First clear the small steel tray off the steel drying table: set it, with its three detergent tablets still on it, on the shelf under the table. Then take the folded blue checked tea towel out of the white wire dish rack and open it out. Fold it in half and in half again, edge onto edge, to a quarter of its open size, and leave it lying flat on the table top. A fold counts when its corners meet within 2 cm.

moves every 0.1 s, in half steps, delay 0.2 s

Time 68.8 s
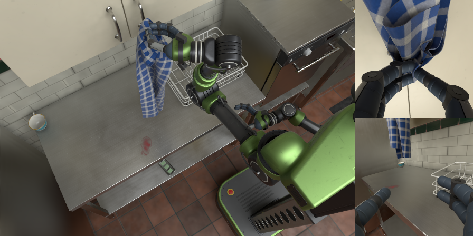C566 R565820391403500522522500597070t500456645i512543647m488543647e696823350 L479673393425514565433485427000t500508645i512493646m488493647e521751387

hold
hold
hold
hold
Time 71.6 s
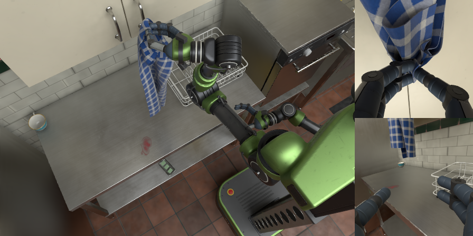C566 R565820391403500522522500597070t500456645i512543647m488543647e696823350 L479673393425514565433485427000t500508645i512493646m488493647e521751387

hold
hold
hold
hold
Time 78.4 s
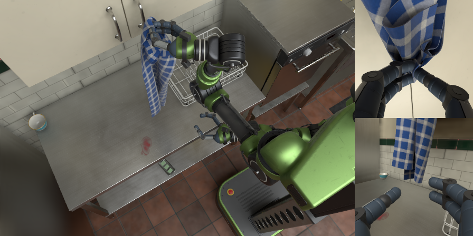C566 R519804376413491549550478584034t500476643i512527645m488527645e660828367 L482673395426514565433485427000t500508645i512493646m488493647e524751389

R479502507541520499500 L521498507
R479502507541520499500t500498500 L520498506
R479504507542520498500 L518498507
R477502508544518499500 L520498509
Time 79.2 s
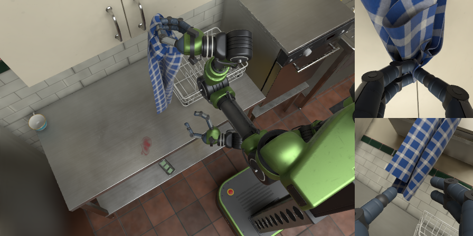C566 R511805380425465556565443551049t500466645i512532646m488532646e650827365 L487673398425514565433485427000t500508645i512493646m488493647e531751393

R479504510544520496500 L520498509
R479502510544518496500 L520498509
R479504510541518496500 L520498509
R479502510541520496500 L520496509
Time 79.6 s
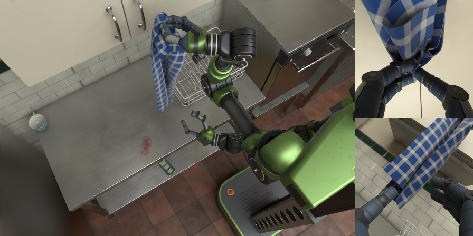C566 R507805381431452554568432527049t500466645i512533646m488533646e644826364 L490673400426514565433485427000t500508645i512493646m488493647e535751395

R479502510541520496500 L521496507
R479502510542520498500 L520496506
R479502510540518498500 L520498506
R477502508538518499500 L520498509
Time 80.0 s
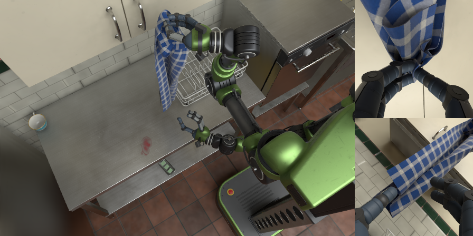C566 R503806383435441548568427501049t500466645i512533646m488533646e638824364 L493673401425514565433485427000t500508645i512493646m488493647e538751397

R479502510535516502500 L520498509
R481502510535516502500 L520498509
R486500508532514505500
R490500504530512505500 L510498502
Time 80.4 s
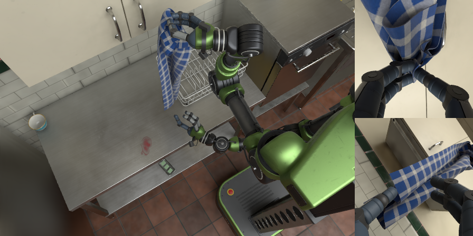C566 R499806385440431540567429478049t500466645i512533646m488533646e631821364 L495673403425514565433486427000t500508645i512493646m488493647e542751398

R496500501521506505500
hold
hold
hold
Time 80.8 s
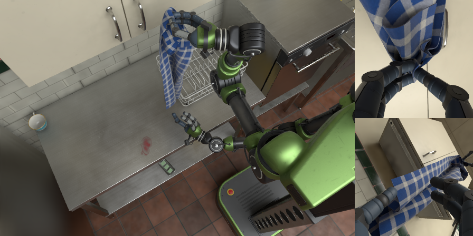C566 R497807386444424532567435463049t500466645i512533646m488533646e625818365 L496673404425514565433485427000t500508645i512493646m488493647e544751399

hold
hold
hold
R504498499 L506498500
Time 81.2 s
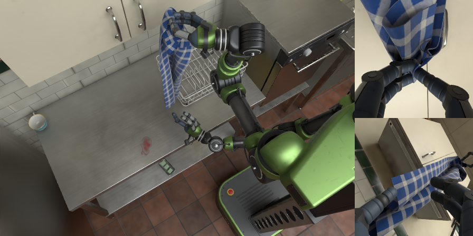C566 R497806386444423531567436463049t500466645i512533646m488533646e624818365 L496673403425514565433485427000t500508645i512493646m488493647e544751399

hold
hold
hold
hold
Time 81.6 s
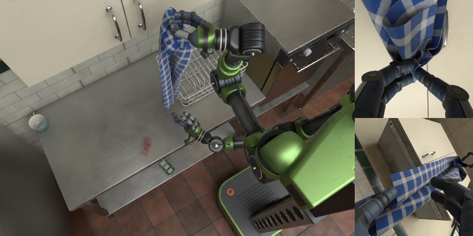C566 R497806386444424531567436463049t500466645i512533646m488533646e624818365 L496673404425514565433485427000t500508645i512493646m488493647e544751399

hold
hold
hold
hold
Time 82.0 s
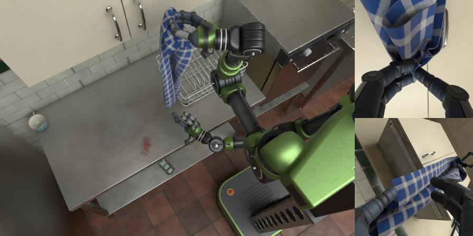C566 R497806386444424531567436463049t500466645i512533646m488533646e624818365 L496673404425514565433485427000t500508645i512493646m488493647e544751399

hold
hold
hold
hold
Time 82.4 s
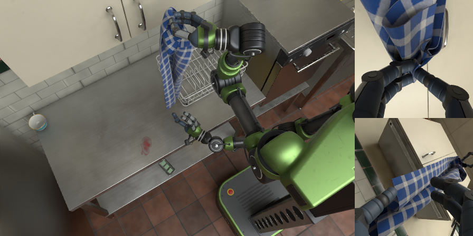C566 R497806386444424531567436463049t500466645i512533646m488533646e624818365 L496673404425514565433485427000t500508645i512493646m488493647e544751399

hold
hold
hold
R483496514500504497500
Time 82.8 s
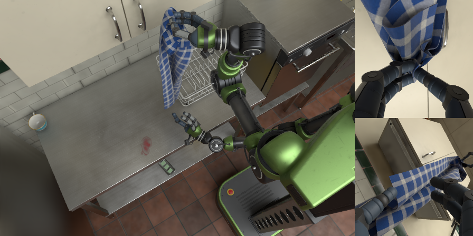C566 R497806386444424531567436463049t500466645i512533646m488533646e624818365 L496673404425514565433485427000t500508645i512493646m488493647e544751399

R463494531500506494500
R444490543499508493500
R440492545497506491500
R449484536497506494500
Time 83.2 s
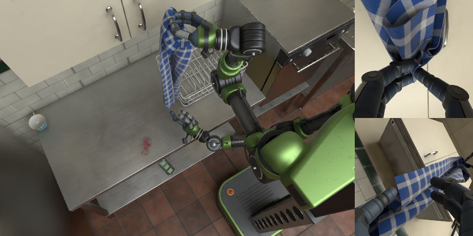C566 R493806389443424533565434461049t500466645i512533646m488533646e622816365 L497673404425514565433485427000t500508645i512493646m488493647e544751399

R463474528499508499500
R481462515500510506500
R493458507503510509500
R500468500503508509500
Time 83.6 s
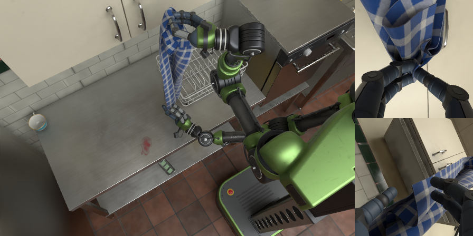C566 R484803395443426536561433459049t500466645i512533646m488533646e612810367 L496673404425514565433485427000t500508645i512493646m488493647e544751399

hold
R504492499
R504496499
hold
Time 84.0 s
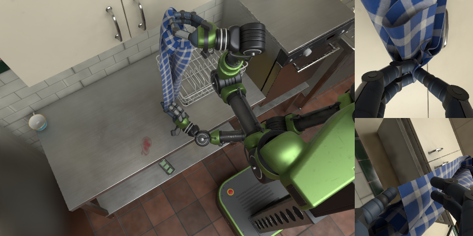C566 R484799395447424537562436456049t500466645i512533646m488533646e607806367 L496673404425514565433485427000t500508645i512493646m488493647e544751399

hold
hold
hold
hold
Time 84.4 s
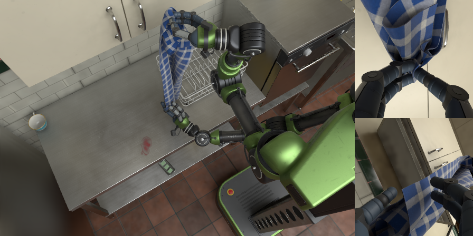C566 R484799395448423537562436456049t500466645i512533646m488533646e608806367 L496673404425514565433485427000t500508645i512493646m488493647e544751399

hold
Rt500501500i500499500m500499500
Rt500505500i500495500m500495500
hold
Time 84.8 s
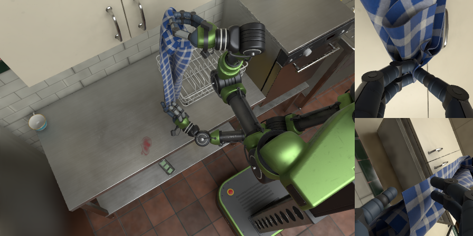C566 R484799395447423537562436456049t500466645i512533646m488533646e608806367 L496673404425514565433485427000t500508645i512493646m488493647e544751399

Rt500505500i500495500m500495500
Rt500505500i500495500m500495500
Rt500505500i500495500m500495500
Rt500505500i500495500m500495500
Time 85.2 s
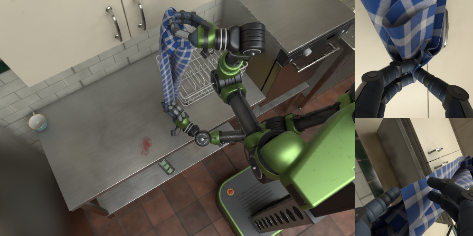C566 R484799395447423537562436456039t500471645i512527646m488527646e608806367 L496673404425514565433485427000t500508645i512493646m488493647e544751399

Rt500505500i500495500m500495500
Rt500505500i500495500m500495500
Rt500505500i500495500m500495500
Rt500505500i500495500m500495500
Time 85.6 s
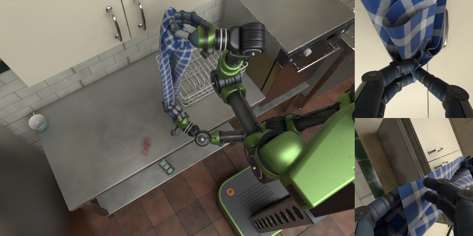C566 R484799395447423537562436456027t500477645i512521646m488521646e608806367 L496673404425514565433485427000t500508645i512493646m488493647e544751399

Rt500505500i500495500m500495500
Rt500505500i500495500m500495500
Rt500505500i500495500m500495500
Rt500505500i500495500m500495500
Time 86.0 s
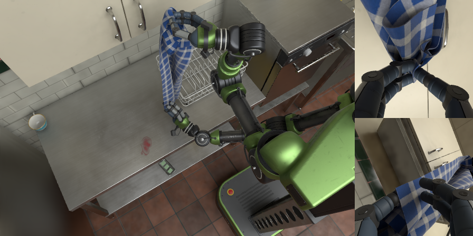C566 R484799395447423537562436456015t500484645i512516646m488516646e608806367 L496673404425514565433485427000t500508645i512493646m488493647e544751399

Rt500505500i500495500m500495500
Rt500505500i500495500m500495500
Rt500505500i500495500m500495500
Rt500505500i500495500m500495500
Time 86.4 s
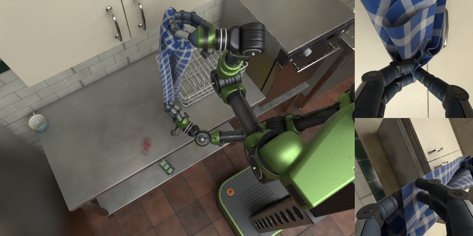C566 R484799395447423537562436456003t500490645i512510647m488510647e608806367 L496673404425514565433485427000t500508645i512493646m488493647e544751399

Rt500505500i500495500m500495500
Rt500505500i500494500m500494500
Rt500506499i500493499m500493499
Rt500511495i500491496m500491496
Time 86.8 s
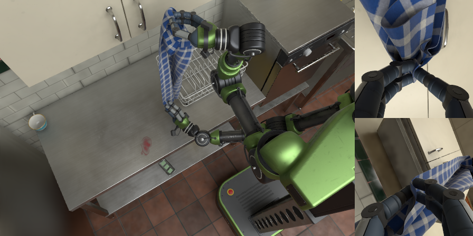C566 R484799395447423537562436456000t500493647i512507648m488507648e608806367 L496673404425514565433485427000t500508645i512493646m488493647e544751399

Rt500520489i500484492m500484492
Rt500526485i500480489m500480489
hold
Rt500524486
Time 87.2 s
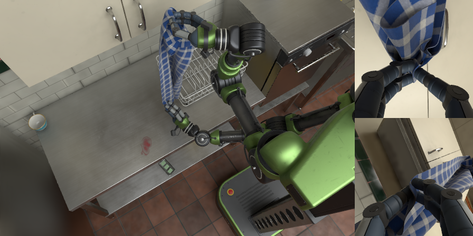C566 R484799395447423537562436456000t500494646i512505648m488505648e608806367 L496673404425514565433485427000t500508645i512493646m488493647e544751399

hold
hold
hold
R507496504497500494500 L483510483507496499500
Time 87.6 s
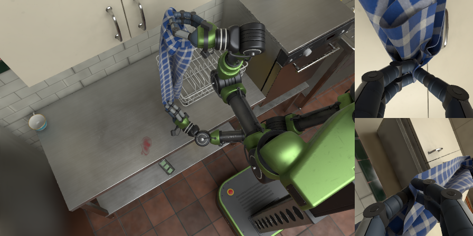C566 R484799395447423537562436456000t500495646i512504647m488505647e608806367 L496673404425514565433485427000t500508645i512493646m488493647e544751399

R511490506494500489500 L462526467514494495500
R514488509492498486500 L434542447520488492500
R513482507492498486500 L419552437521486490500
R514482509492496489500 L409556430521482490500
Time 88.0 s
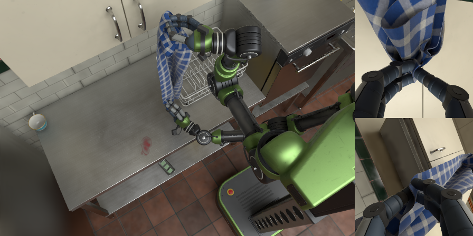C566 R485798396445426539560432457000t500495646i512504647m488505647e610808367 L492675401424512564435490425000t500508645i512493646m488493647e541753397

R515482510492494489500 L408558428520482489500
R518482510492494489500 L409556430520482489500
R518482510494494489500 L410556431521482488500
R518480510494494489500 L410556431523482489500
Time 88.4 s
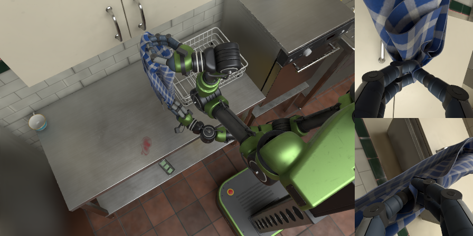C566 R486796398438433541555426462000t500495646i512504647m488505647e616813367 L476685389419509558442503418000t500508645i512494646m488494647e525762387

R517478512494494489500 L409558430524482488500t500479489
R518472513493496490500 L412562430524484488500
R517464514493496490500 L413566431526486486500
R517450514494498491500 L417574432527488485500
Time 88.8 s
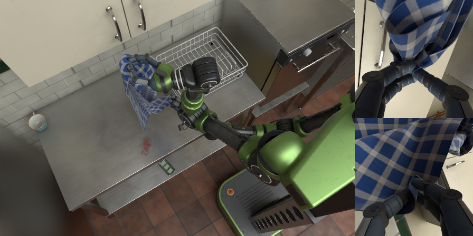C566 R488793400432439541551421467000t500495646i512504647m488505647e621816368 L460695378414508550452518414000t500508645i512494646m488494647e512771372

R517436514493498493500 L423580435528488483500
R518418516493498493500 L431586438530490482500
R520402520492498494500 L440590444531490481500
R520386523493498493500 L451594450533494479500
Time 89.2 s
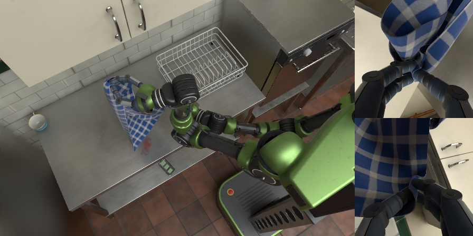C566 R490785403428444542547417471000t500495646i512505647m488505647e624817369 L445708366411508545460536416000t500507645i512494646m488494647e505781356

R517374523492496494500 L461598457533496479500
R515368521493496493500 L471596461534498481500
R515366521493494493500 L479596467536498479500
R515364519493492490500 L489594474536500479500
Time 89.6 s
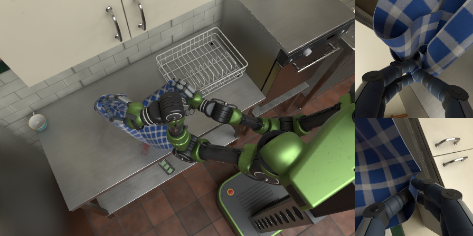C566 R493766406425450544544414476000t500495646i512505647m488505647e621816371 L436725358411510544469556423000t500507645i512494646m488494647e506792342

R514364517493490490500 L499592482536502479500
R510364513494488489500 L509592489533504479500
R507366510494488489500t500523487 L517592497533506479500
R504368504496486487500 L528590506531508478500
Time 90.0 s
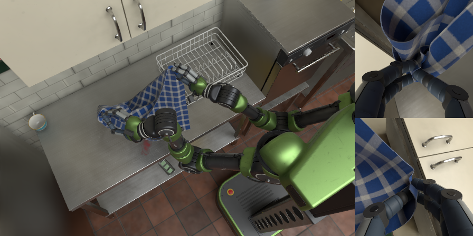C566 R494744410421456542540410481000t500495646i512505647m488505647e612810374 L434741354412511546477574437000t500507645i512494646m488494647e511802332

R503370503496486487500 L537588515531510478500
R499372499496486487500 L549588522527512476500
R496374493496486487500 L558588530527516476500
R493378490497488486500 L567584538524518476500
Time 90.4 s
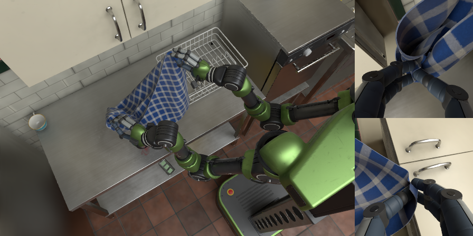C566 R494722411415463537534407486000t500495646i512505647m488505647e600798378 L438757356416513552485587453000t500507645i512494646m488494647e521811326

R490382487497488486500 L573580543523520475500
R489386486497488486500 L579578546522520473500
R489390483496490487500 L579576549520520472500
R489392483496490487500 L580576551517520472500
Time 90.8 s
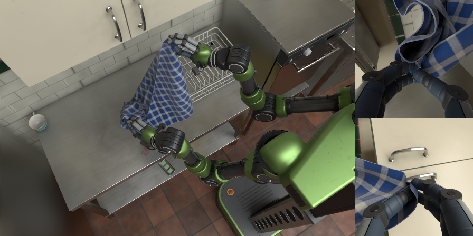C566 R492702409409471531528404491000t500496646i512505647m488505648e588780382 L449772362423517562494594467000t500507645i512494646m488494647e533819322

R489394483496492487500 L577572548514520472500
R490408484496492484500 L567562540513516473500
R494428489495494483500 L553548532512512475500
R499456493 L534528520509508483500
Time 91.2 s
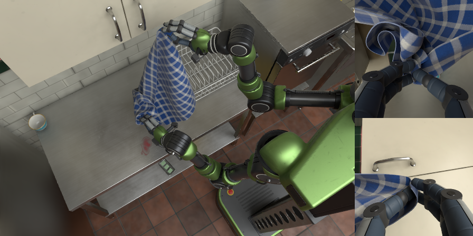C566 R489684406406479526520402494000t500496646i512505647m488505648e580760384 L462785371434522572506597477000t500507645i512494646m488494647e546824319

L517512509504504490500
hold
R504496499500500500500
hold
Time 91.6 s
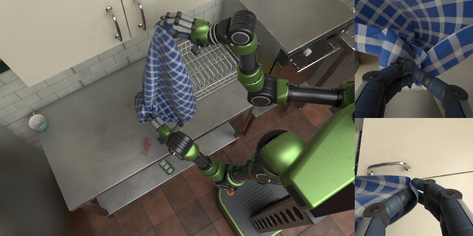C566 R488677405404486525514401497000t500496646i512505647m488505648e577747384 L467790375439524576515597481000t500507645i512494646m488494647e551826318

hold
L504498499
R504498499500500500500
hold
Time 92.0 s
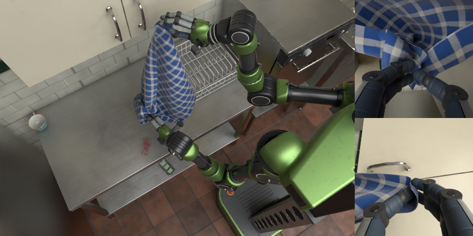C566 R488677405404486525514401497000t500496646i512505647m488505648e577747384 L467790374439524576515597481000t500507645i512494646m488494647e550826318

hold
hold
hold
hold
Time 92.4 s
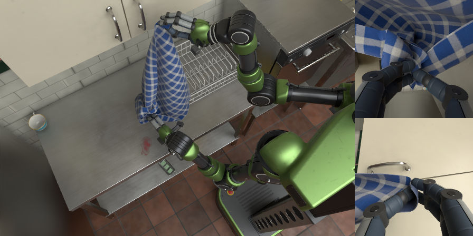C566 R488677405404486525514401497000t500496646i512505647m488505648e577747384 L467790375439524576515597481000t500507645i512494646m488494647e550826318

hold
hold
hold
hold
